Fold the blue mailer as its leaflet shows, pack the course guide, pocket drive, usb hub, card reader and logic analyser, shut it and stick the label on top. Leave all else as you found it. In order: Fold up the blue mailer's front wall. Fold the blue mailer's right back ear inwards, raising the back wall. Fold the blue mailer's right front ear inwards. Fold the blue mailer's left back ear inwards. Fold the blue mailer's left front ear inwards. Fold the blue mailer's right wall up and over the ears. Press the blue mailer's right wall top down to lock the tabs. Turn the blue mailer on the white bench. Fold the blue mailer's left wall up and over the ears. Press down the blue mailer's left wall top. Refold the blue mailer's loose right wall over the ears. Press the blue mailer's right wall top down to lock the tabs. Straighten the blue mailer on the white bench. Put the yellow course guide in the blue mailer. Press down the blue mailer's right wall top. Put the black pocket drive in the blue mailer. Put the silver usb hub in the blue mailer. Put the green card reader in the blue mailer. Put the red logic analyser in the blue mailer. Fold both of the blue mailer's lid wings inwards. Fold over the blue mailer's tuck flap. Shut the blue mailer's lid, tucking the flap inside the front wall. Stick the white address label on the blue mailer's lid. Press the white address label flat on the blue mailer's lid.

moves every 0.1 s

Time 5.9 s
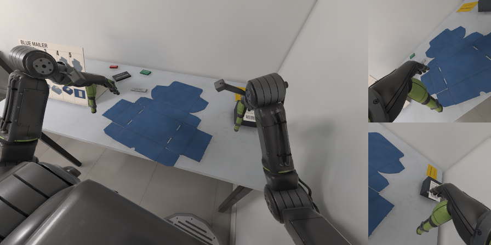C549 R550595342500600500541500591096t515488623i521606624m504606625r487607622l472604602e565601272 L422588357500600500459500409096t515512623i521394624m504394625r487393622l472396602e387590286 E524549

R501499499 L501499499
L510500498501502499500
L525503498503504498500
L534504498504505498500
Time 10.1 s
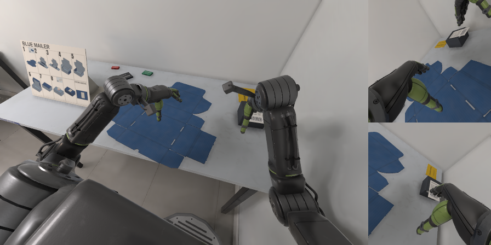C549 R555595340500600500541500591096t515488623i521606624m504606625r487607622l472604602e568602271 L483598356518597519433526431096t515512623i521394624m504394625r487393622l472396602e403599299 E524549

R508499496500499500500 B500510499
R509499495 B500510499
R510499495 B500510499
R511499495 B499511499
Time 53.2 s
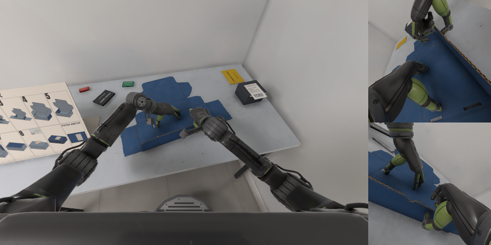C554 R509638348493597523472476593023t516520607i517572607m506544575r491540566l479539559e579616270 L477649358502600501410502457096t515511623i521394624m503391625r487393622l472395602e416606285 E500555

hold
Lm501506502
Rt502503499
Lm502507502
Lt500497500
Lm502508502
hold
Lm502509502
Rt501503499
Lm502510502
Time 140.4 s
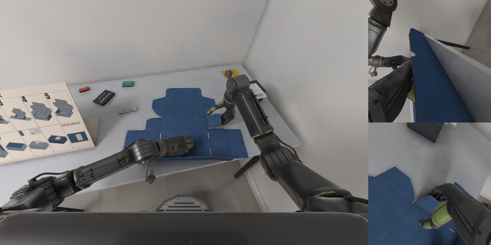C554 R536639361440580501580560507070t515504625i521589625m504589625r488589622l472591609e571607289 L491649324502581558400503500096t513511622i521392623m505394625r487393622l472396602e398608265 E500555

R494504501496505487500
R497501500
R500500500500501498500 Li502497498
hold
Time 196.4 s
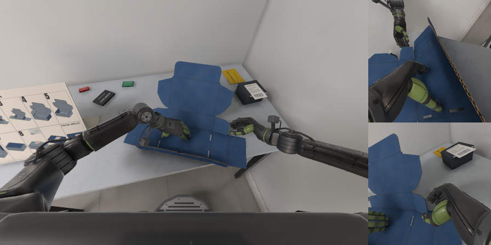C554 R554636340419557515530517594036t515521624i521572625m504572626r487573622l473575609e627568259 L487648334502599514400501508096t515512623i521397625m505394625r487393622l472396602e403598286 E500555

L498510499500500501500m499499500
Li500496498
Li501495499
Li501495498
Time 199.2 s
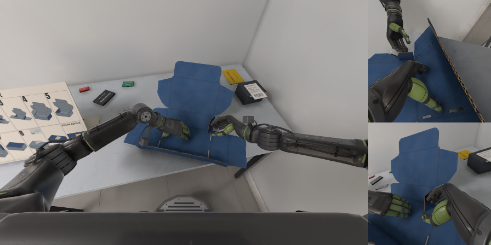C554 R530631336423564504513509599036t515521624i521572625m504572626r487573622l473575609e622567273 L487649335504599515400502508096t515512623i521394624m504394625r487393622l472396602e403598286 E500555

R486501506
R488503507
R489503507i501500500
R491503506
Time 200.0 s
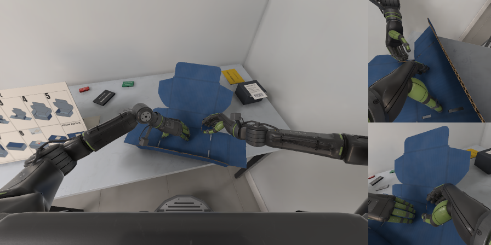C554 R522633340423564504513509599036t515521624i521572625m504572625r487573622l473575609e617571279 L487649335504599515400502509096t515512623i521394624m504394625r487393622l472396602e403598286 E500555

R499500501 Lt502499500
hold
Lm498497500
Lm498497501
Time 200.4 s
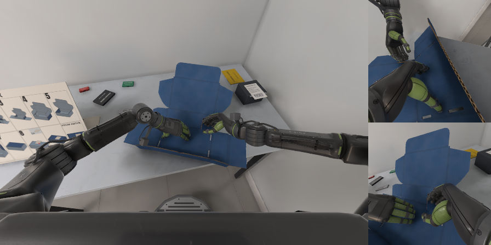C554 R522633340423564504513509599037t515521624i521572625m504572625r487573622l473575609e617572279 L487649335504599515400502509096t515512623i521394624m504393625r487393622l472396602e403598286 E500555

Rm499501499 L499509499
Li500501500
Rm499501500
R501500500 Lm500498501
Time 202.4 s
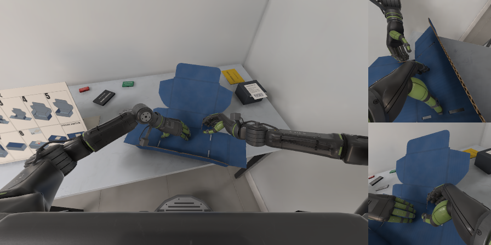C554 R522633340423564504513509599037t515521624i521572625m504573625r487573622l473575609e617571279 L487649335505599515400503508096t516515621i520397625m504393625r487393622l472396602e403598286 E500555

hold
Lt499500500i500505501
Li500506502
R503498498 Li500507502
R507495494i499500501
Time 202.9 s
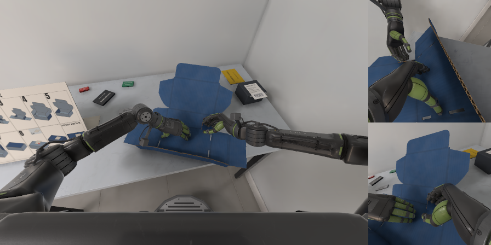C554 R523633340423564504513509599037t515521624i521572625m504573625r487573622l473575609e617571279 L487649335505599514400504508096t515516620i520399625m504393626r487393622l472396602e403598286 E500555

R511494492 Li501508501
R514495491 Lm501502500
R515496492 Li501508502
R515497493 Li501509502
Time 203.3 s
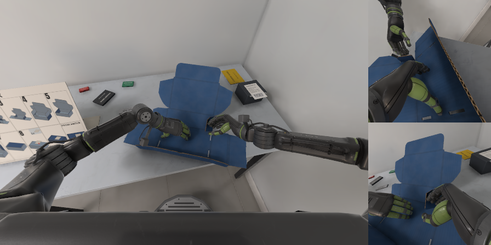C554 R528631337423564504513509599037t515521624i520572626m504573625r487573622l473575609e621568273 L487649335505599514400504508096t515516620i520399625m504394625r487393622l472396602e403598286 E500555

R514498495i501500499e507491490 Lm501501500
R514499496
R513500498 Li501510502
R513502499
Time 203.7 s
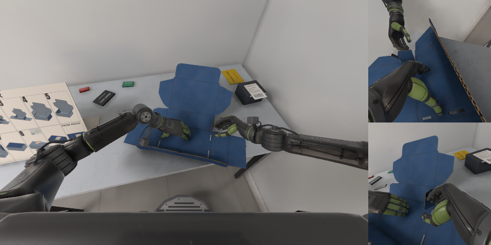C554 R535631335423564504513509599036t515521624i521572625m504573625r487573622l473575609e624566269 L487649335505599514400504508096t515516620i520399625m504394625r487393622l472396602e403598286 E500555

R511502500
R510502500
R509503501
R509503502 Lm500500501
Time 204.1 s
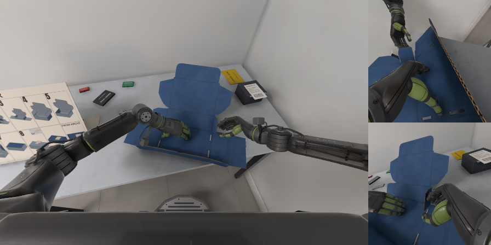C554 R539632335423564504513509599037t515521624i521572625m504573625r487573622l473575609e625565267 L487649335505599514400504508096t515516620i520399625m504394625r487393622l472396602e403598286 E500555

R509503503
R509504503
R509505505 Lm500499500
R508506506
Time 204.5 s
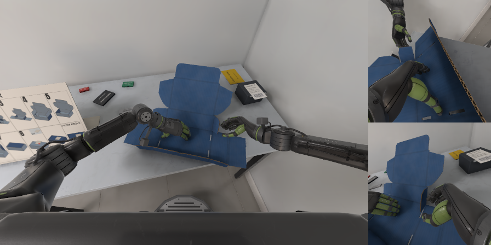C554 R544634337423564504513509599037t515521624i521572625m504573625r487573622l473575609e625565266 L487649335505599514400504508096t515516620i520400625m504394626r487393622l472396602e403598286 E500555

R506505505
Li502510502
hold
R499499500
Rt500501500r500498500
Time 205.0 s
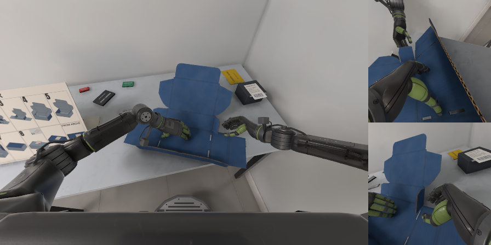C554 R545636338423564504513509599037t515521624i521572625m504573625r487573622l473575609e625565266 L487649335505599514400504508096t515516620i521399625m505394626r487393622l472396602e403598286 E500555

R502498493502497497500t500505500i500496500m500496500r500494500l500496500 Lm499498499
R506495481505493493500
R510493474507489490500t500504500i500496500m500496500r500494500l500495500
R511493472508488489500t500504500i500496500m500496500r500494500l500495500 Lm500501500
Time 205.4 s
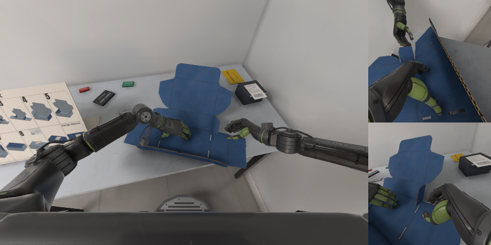C554 R548635332429570501504502600028t515526624i521568625m504569625r487567622l473570609e627561262 L487649335505599514400504508096t515516620i521399625m504392625r487393622l472396602e403598286 E500555

R509494472509488489500i500496500m500496500r500494500l500495500
R507496470509488489500t500504500i500496500m500496500r500494500l500495500
R504498469509488490500t500504500i500496500m500496500r500494500l500495500
R502501468510489490500t500504500i500496500m500496500r500494500l500495500
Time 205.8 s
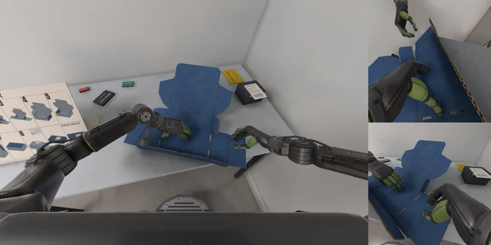C554 R552633320441581500486489598018t515530624i521563625m504564625r487559622l473564609e630556252 L487649335505599514400504508096t515516620i521399625m504394625r487393622l472396602e403598286 E500555

R501502467510489491500t500504500i500496500m500496500r500494500l500495500
R501502468510489491500t500504500i500496500m500496500r500494500l500494500
R501503470510489491500t500504500i500496500m500496500l500494500
R501503469511489491500t500504500i500496500m500496500l500494500
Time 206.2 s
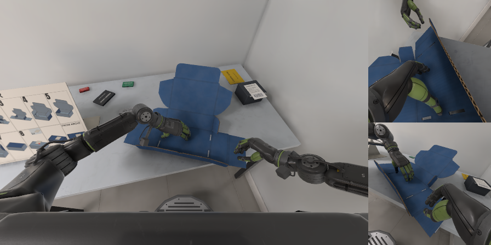C554 R554635306452588505468478592008t515535624i521558625m504559625r487552622l473557610e631554244 L487649335505599514400504508096t515516620i521399625m504394625r487393622l472396602e403598286 E500555

R497504467511490492500t500504500i500495500m500495500
R490506465511493494500t499504500i500495500m500495500
R484509464512495496500t499504500i500495500m500495500
R484510464512495497500t500505500
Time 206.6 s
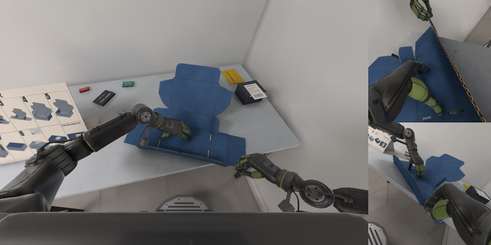C554 R551638292460590515456466583000t515540624i521552626m504553625r487551622l473553609e632552241 L487649335505599514400504508096t515516620i521399625m504394625r487393622l472396602e403598286 E500555

R480510469510496497500t501505499i500497499
R473511479507499497500t502518493i499489496m500495498 Lt501500500
R467510491505500497500t504531484i498482492m500491496
R464508503503500497500t506538477i497477488m501489494e490539520
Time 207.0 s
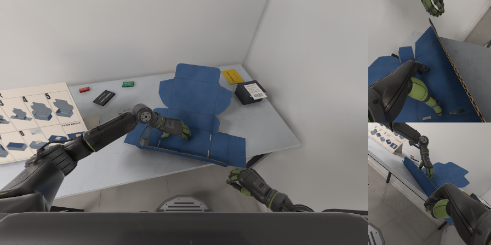C554 R541643283463589525452458577000t514545623i521551626m504549625r487551622l473553609e630564245 L487649335505599514400504508096t515516620i521400625m504394625r487393622l472396602e403598286 E500555

R475503512502499498500t506534480i497478489m501491495
R493499517502497499500t506531481i498479489 Lt500498502
R508496519502494500500 Lt500497502
R514494520504492500500t505525487i498482492m501492496 L497509498t500497502i502510503
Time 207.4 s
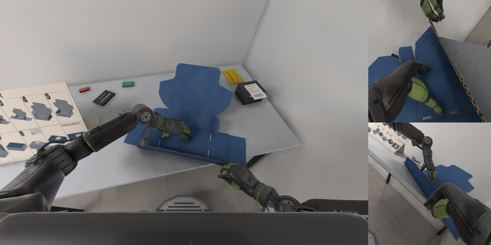C554 R536643289463589527448457574000t513548622i521551626m504550625r487551622l473553609e629568249 L487649335505599514400504508096t515516621i521399625m504394625r487393622l472396602e404598286 E500555

R514493522505491500500t506525486i498481491 Lt500496501
R509494524504490500500t505524488i499482492 Lt500497501i503510502
R505494525504490500500t505523488i499482492m500493496 Li503509502
R502494526505490501500t505524488i499481492m500492496 Li503508502
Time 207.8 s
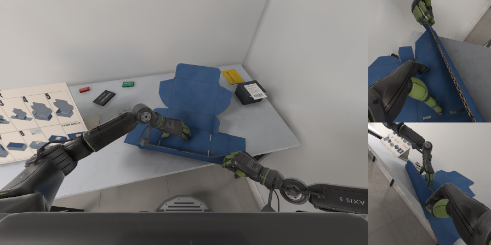C554 R540641298460587527440452564000t514548622i521553626m505550625r487550622l473553609e630564249 L487649335505599514400504508096t515515621i521399626m504394625r487393622l472396602e403598286 E500555

R498494525505490501500t504522488i498483492m500493496r500501500
R495494523504490501500t504521489 Lt500500499
R492495520503492501500t505521489e496500521 Lt500501499i502508501
R491497514503493501500t506526485i502478490m500491495e495494528 Li502507501
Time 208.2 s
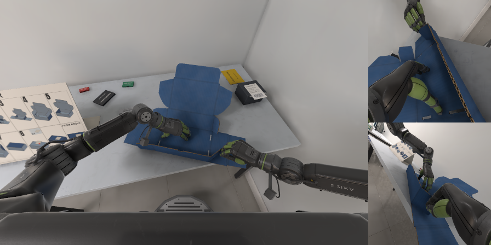C554 R539639309454585526431448550000t513548622i516554626m504550625r487551622l473553609e628564255 L487649335505599514400504507096t515515620i521399626m504394625r487393622l472396602e403598286 E500555

R491497511503494501500t506527485e494490532 Lt500501500i502506501
R492497510503494501500e492487533 Lt500501500
R490497512503493501500t505523488i498482492m502493496e488485539 Li502508502
R487497512503492501500t505520490i497484493e483484543
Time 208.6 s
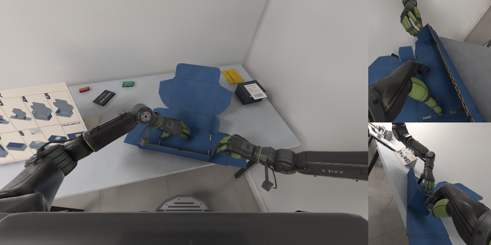C554 R535637314450583526428444541000t513550622i522551626m503549625r487551622l473553609e625559270 L487649335505599514400504508096t515516620i521399625m504394625r487393622l472396602e403598286 E500555

R486498511502494500500t505520489 Li502509502
R485497509501497500500t505519490
R485499506i497485493m501494497 Li501510502
R485499504t504520490i496485493
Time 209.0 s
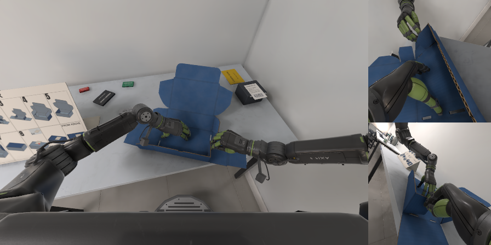C554 R529637317448582524426443536000t514550622i523550625m504550625r487551622l473553609e620558279 L487649335505599514400504508096t515516620i521399625m504394625r487393622l472396602e404598286 E500555

R484500502501500500500t504520489m501493496
R484500500t504519489
R485500499t503515491i495493496
R486500497500500500500t504520488i495490495m501492496
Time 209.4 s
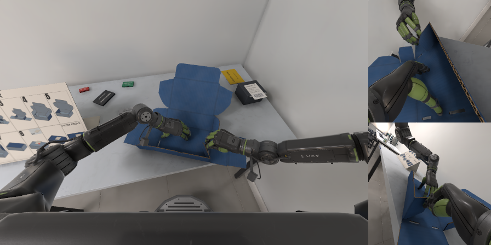C554 R523637318448582525426443535000t515555619i524545623m504549624r487551622l473553609e618561282 L487649335505599514400504508096t515517620i521399625m504394625r487393622l472396602e403598286 E500555

R488501496t505524485i495486493m501491495
R491500497t506524484i497483491m501490495e499509498
Rt506517490i499486493m502492496
R498499499t505511494i498490495m503495497
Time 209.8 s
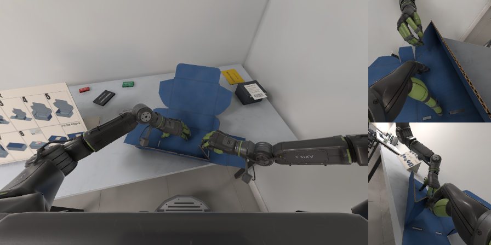C554 R519638317448582524426443535000t513556619i521546624m502549624r487551622l473553609e617564281 L487649335505599514400504508096t515517620i521399625m504394625r487393622l472396602e404598286 E500555

hold
Rt506518489i500486493m502491495
Rt508523484i500483491m503488493
hold
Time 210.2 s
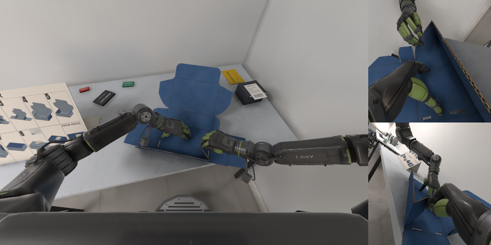C554 R519637317448582525426443535000t513557618i520545623m503550625r487551622l473553609e617564281 L487649335505599514400504508096t515517620i521399625m504394625r487393622l472396602e404598286 E500555

Rt507523485
Ri498485491m500489494
hold
R502499499i497485492
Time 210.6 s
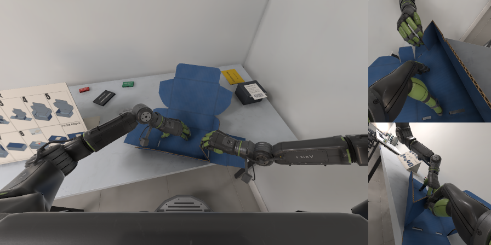C554 R519637317448582525426443535000t515557619i521544622m506550625r487551622l473553609e617564281 L487649335505599514400504508096t515517620i521399625m504394625r487393622l472396602e404598286 E500555

R506497499
R510495499
R514495499
R515497499
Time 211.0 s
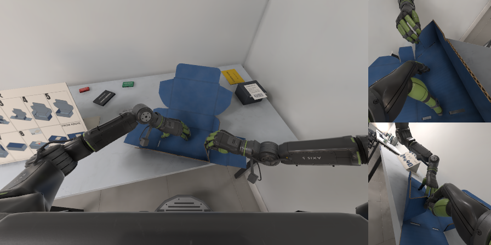C554 R524636317448582525426442535000t516557619i522544623m506550625r487551622l473553609e619561279 L487649335505599514400504508096t515517620i521399625m504394625r487393622l472396602e404598286 E500555

R516498499t504520487i497486493m499490495r500496500l500496500
R515499497t504523484i497486492r500500499l500500499 Li501509502
R514500495m499490494r500501500l500501500
R512500494t504520487i497487493m499491495r500502500l500502500e503493496
